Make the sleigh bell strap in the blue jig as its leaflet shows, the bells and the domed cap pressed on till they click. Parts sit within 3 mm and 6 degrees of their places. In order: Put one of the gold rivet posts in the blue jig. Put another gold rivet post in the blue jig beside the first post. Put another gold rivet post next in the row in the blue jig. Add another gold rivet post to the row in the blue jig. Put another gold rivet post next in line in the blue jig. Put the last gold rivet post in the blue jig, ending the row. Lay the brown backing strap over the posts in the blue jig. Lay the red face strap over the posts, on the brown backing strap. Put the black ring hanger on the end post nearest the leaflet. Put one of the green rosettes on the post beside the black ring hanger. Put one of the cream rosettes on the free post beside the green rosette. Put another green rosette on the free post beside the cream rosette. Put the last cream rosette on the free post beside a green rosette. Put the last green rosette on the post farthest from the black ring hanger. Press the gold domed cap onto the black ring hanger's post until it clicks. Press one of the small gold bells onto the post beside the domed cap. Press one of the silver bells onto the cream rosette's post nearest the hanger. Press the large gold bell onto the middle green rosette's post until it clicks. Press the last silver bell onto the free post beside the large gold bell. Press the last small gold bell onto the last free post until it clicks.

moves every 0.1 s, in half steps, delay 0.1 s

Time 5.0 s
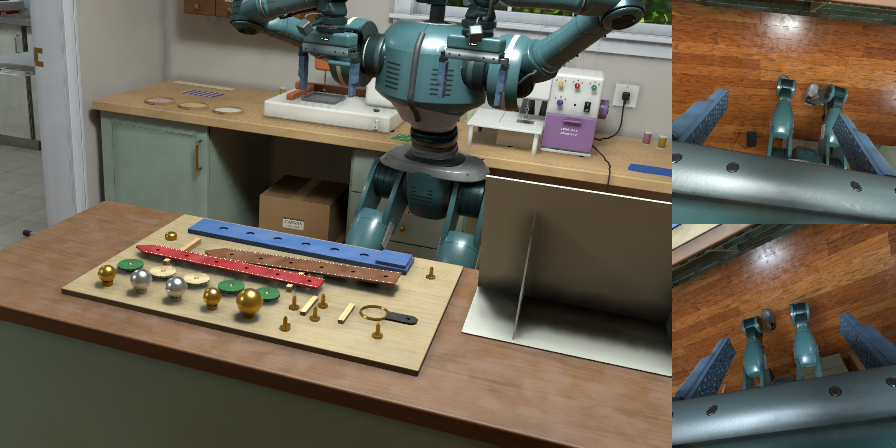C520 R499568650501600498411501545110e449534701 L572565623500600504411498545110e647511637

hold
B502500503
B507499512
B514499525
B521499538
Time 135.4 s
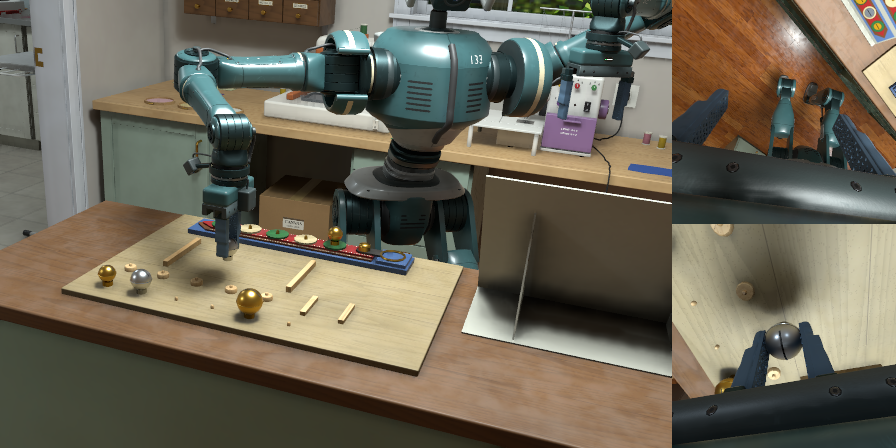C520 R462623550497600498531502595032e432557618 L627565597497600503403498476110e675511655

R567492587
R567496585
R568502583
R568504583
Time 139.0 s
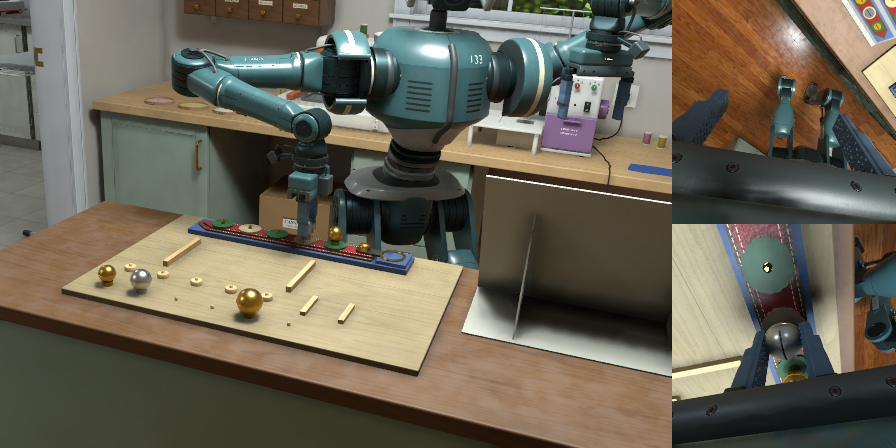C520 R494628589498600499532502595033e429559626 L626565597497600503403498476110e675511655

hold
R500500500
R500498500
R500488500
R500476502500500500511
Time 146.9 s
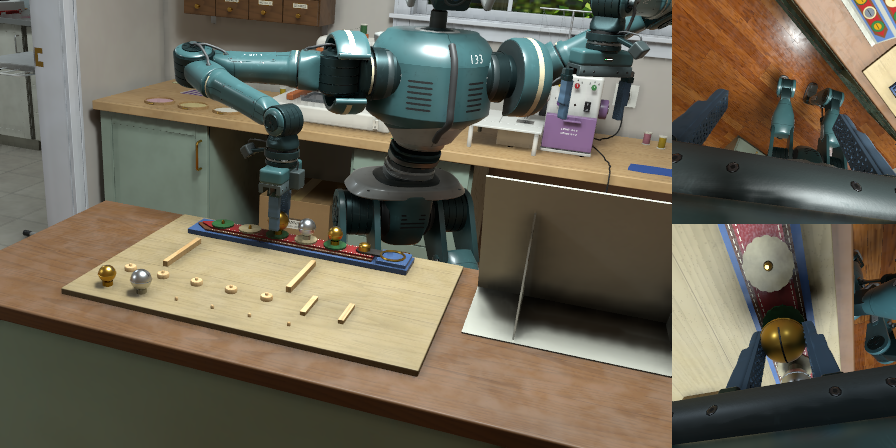C520 R480627594498600499532502595039e426558645 L627565597497600502403498476110e675511655

R499498498
R500494498
hold
hold
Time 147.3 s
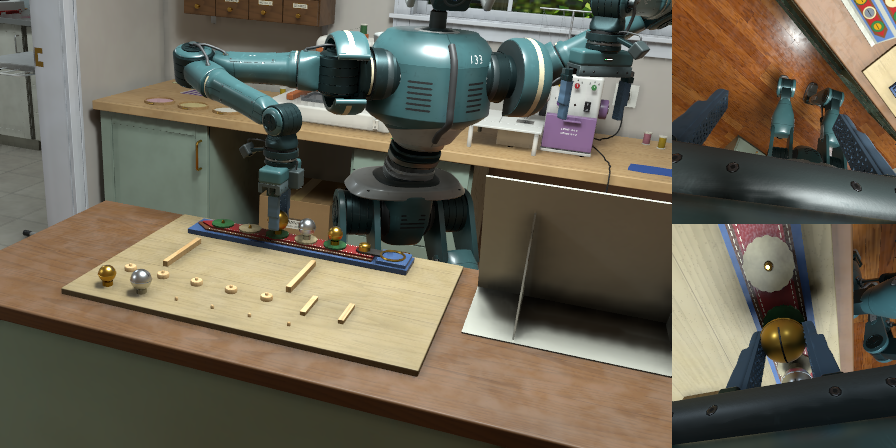C520 R480627594498600500532501595039e426558645 L626565597497600503403498476110e675511655

hold
R500504500
R500508500
hold
R500504500500500500515
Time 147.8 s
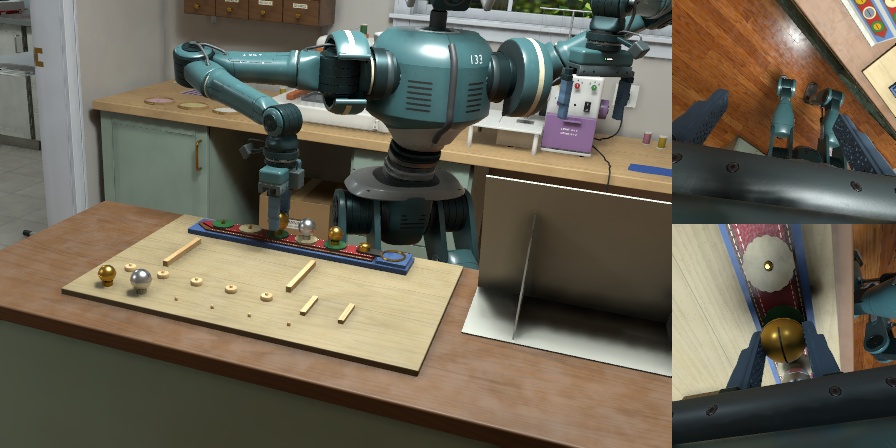C520 R480627594498600499532501595039e426558645 L627565597497600503403498476110e675511655

R500504500500500500511
hold
hold
R500498502
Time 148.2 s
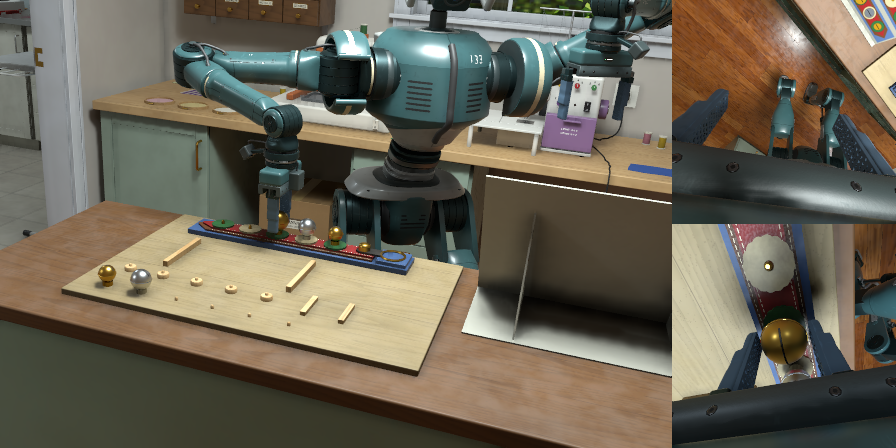C520 R480628594498600499532501595050e426558645 L626565597497600503403498476110e675511655

R500486500
R500472500
R500456502
R494450499e501508513
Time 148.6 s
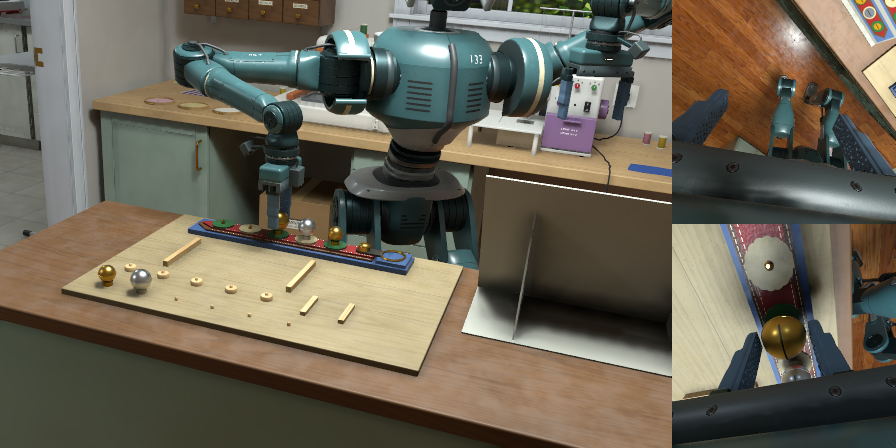C520 R480625594498600499532501595050e426558646 L626565597497600503403498476110e675511655

R477452476e501510502
R459460449
R445476431
R437490422
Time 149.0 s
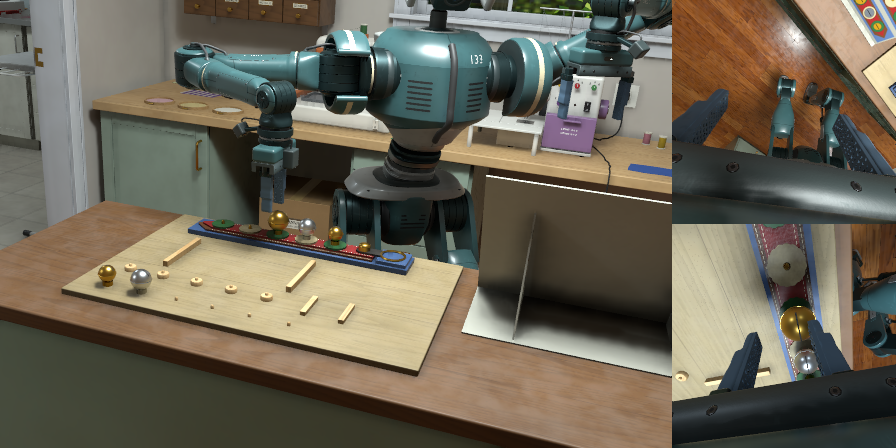C520 R475615589498600499532502595050e426559647 L626565597497600502403498476110e675511655

R432498417
R432502417
R430504417
R428504416
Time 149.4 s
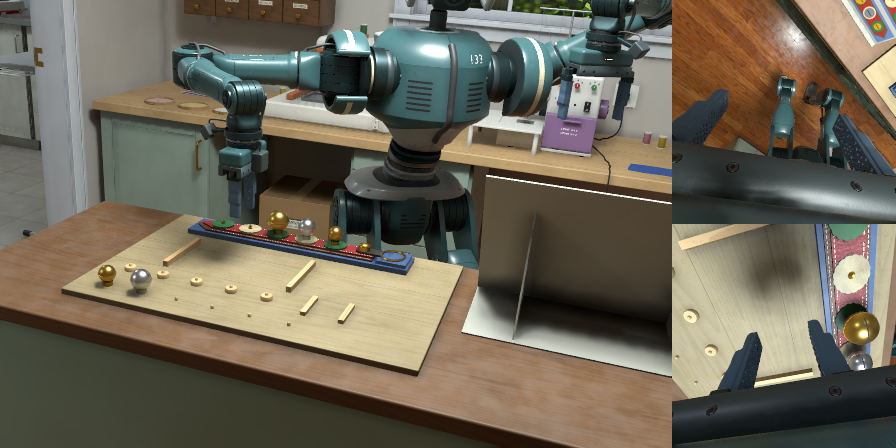C520 R462614572499600500532501595050e427558639 L627565597497600503403498476110e675511655

R428508416
R432512417
R432518417
R431520415
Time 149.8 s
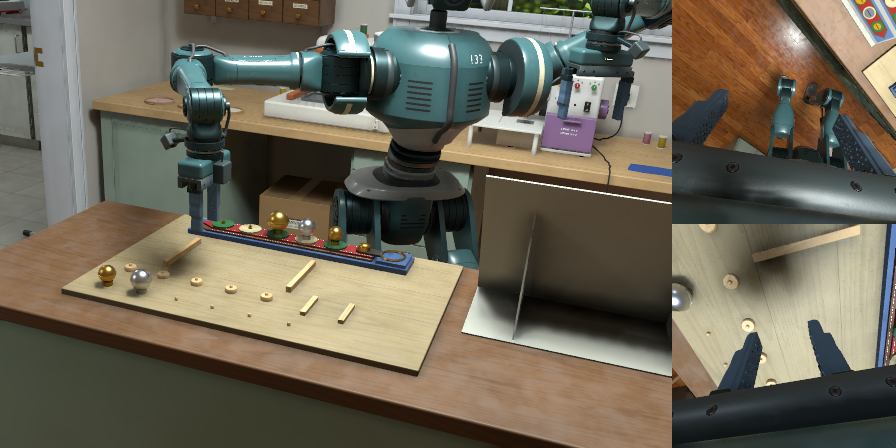C520 R447615555499600500532501595050e429557628 L626565597497600503403498476110e675511655

R430524417
R433526421
R443528432e536502431
R457528450e532502438
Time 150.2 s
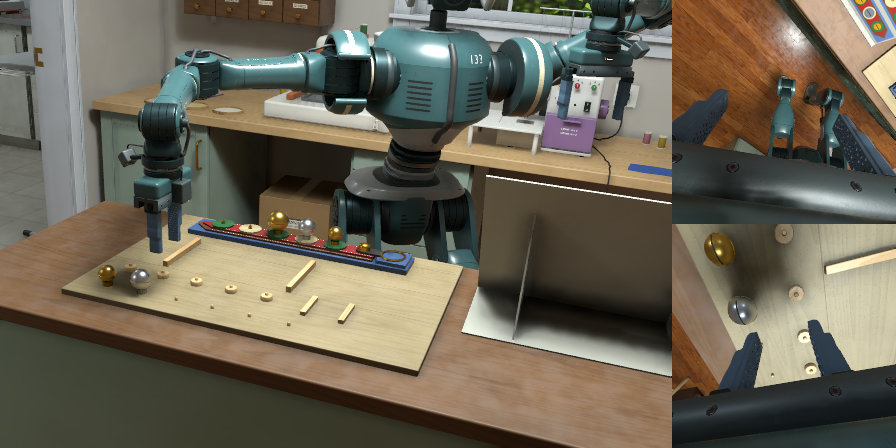C520 R433620538499600500532500595050e435558613 L626565597497600502403498476110e675511655

R471524466
R484522482
R494512492500502502500
R497506497500502502500
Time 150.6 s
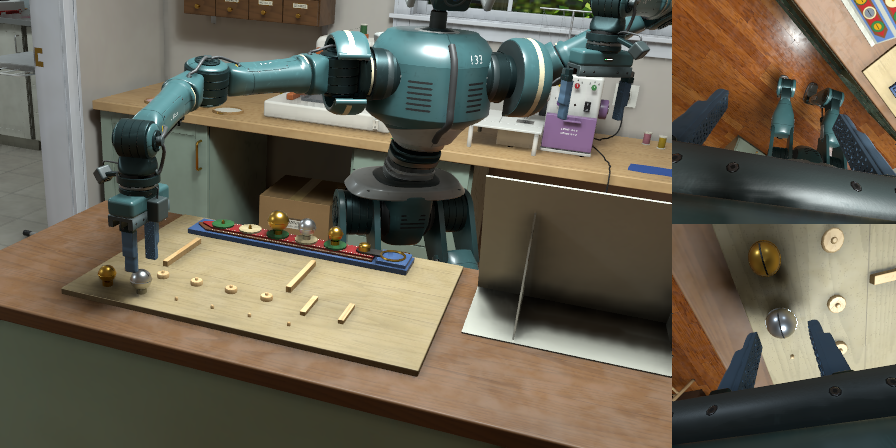C520 R426625530499600499531501595050e440559603 L627565597497600503403498476110e675511655

R500500498
hold
R500502500
R498512500500498500500
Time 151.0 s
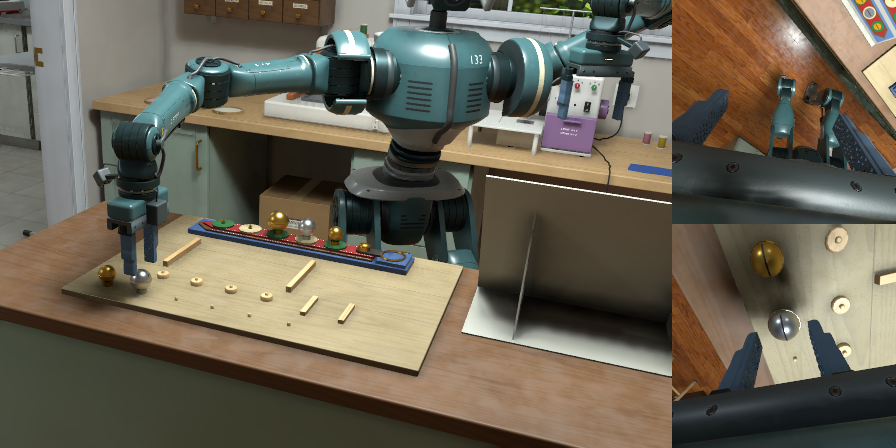C520 R426626530498600499532501595050e441559603 L627565597497600503403498476110e675511655

R498522500500496500500
R502530499
R502534500
R500528500
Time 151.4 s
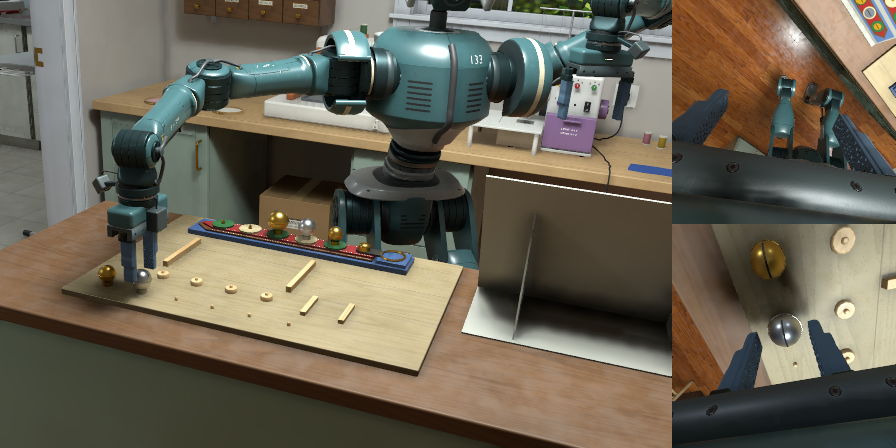C520 R426629530498600499531501595050e441560602 L627565597497600503403498476110e675511655

R500520502
R500510500
hold
hold
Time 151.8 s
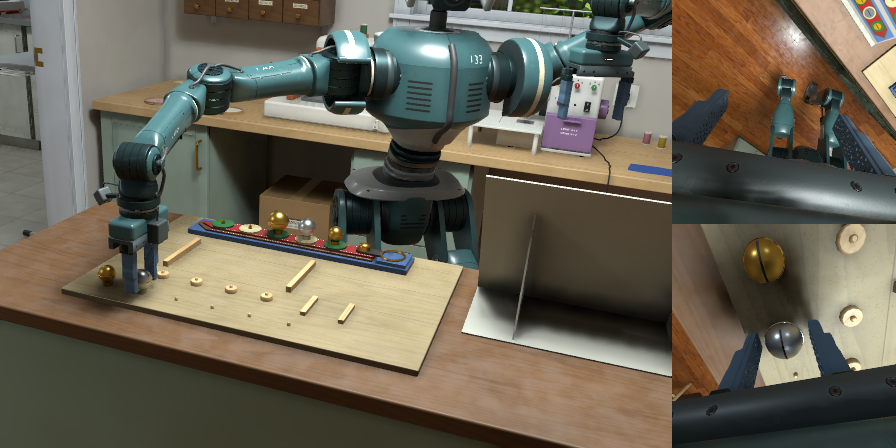C520 R426634530498600499531501595050e442562601 L626565597497600503403498476110e675511655

R500500500500500500460
R500500500500500500460
R500500500500500500460
R500500500500500500460
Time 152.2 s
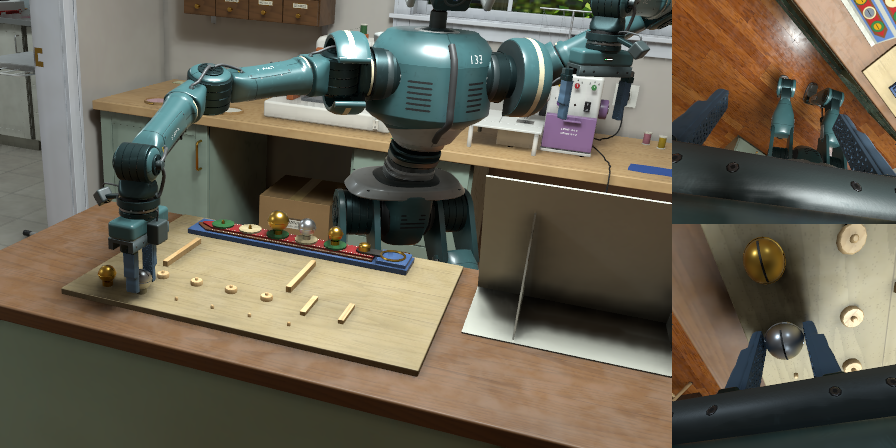C520 R426634530498600499531501595035e442562601 L627565597497600503403498476110e675511655

hold
hold
R500498500
R500488502
R501476504
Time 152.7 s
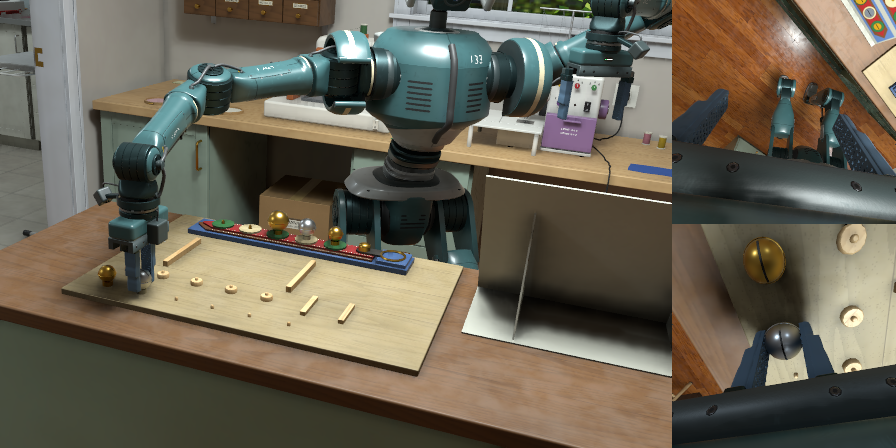C520 R426634530498600499531501595032e442562601 L626565597497600503403498476110e675511655

R509468521
R521464540
R533468564
R544474581
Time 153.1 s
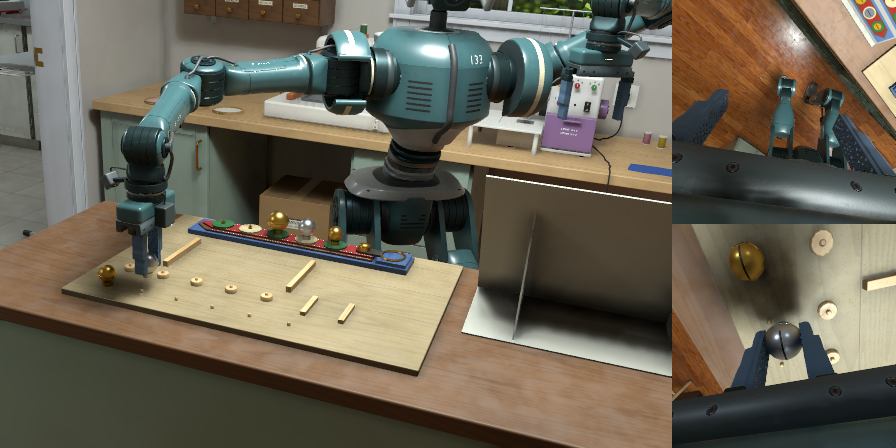C520 R429627536497600499531502595032e437559608 L626565597497600503403498476110e675511655

R549484591
R551488593
R552492589
R554492590
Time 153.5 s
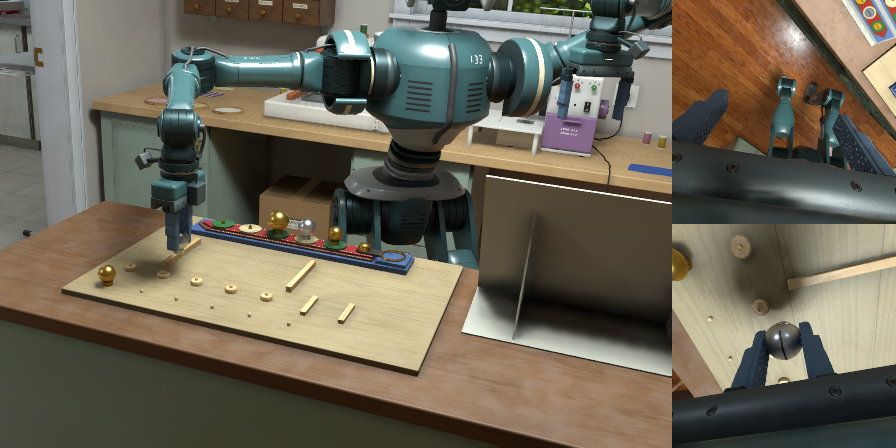C520 R439624554497600498531502595032e429558626 L626565597497600503403498476110e675511655

R554494590
R551494591e492502574
R551498591e494504573
R551498591500502498500e499502570
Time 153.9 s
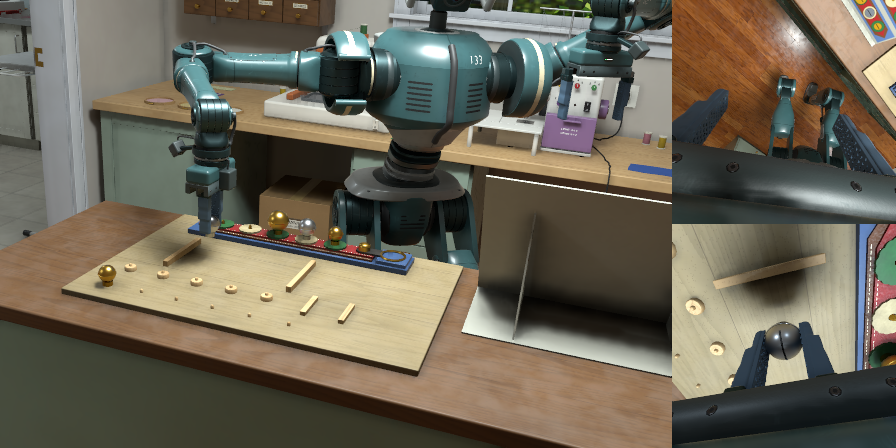C520 R450622573497600498531502595032e427557642 L627565597497600503403498476110e675511655

R553498592e500498568
R550500587e503496563
R543506575e504496550
R534510560e506498541
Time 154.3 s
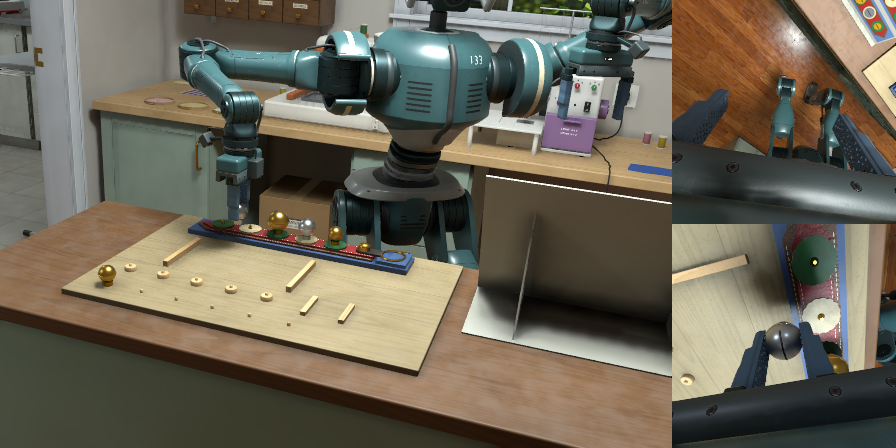C520 R461622591498600498531502595032e427557657 L626565597497600503403498476110e675511655

R523512541e504500526
R513512524
R506508510
hold
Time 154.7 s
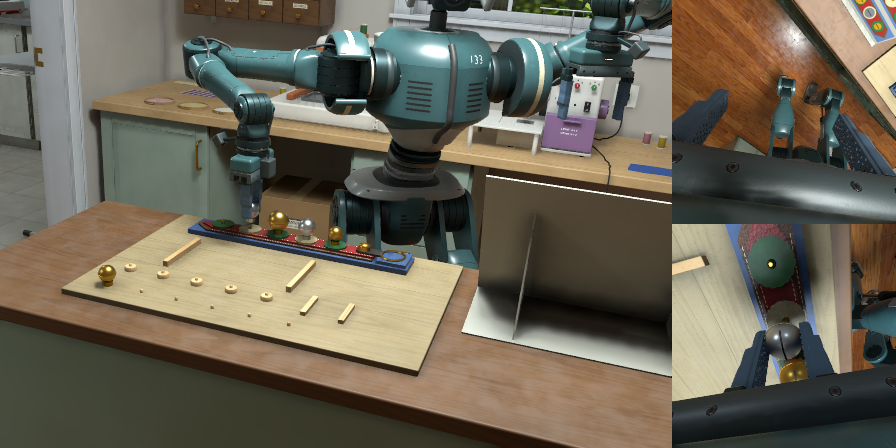C520 R465624599498600499531502595032e428557663 L627565597497600503403498476110e675511655

hold
hold
R498504500
R498508501
R498514501
